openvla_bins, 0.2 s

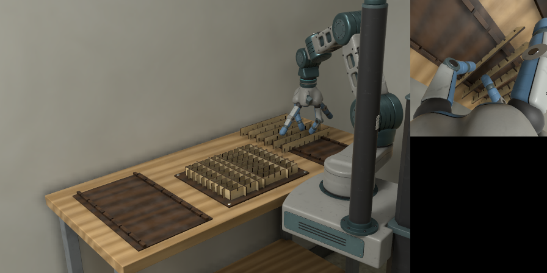R 370 -32 1959, 4 93 37, -61 -27 75, 25, tips 0 -22 158, 124 0 138, 0 22 158, -123 0 138. Base. Camera 776, -4 -93 -37

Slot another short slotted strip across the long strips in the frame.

128 130 129 128 128 128 39 128 128 128 128 128 128 128 128 128 128 128 128 128 128 128
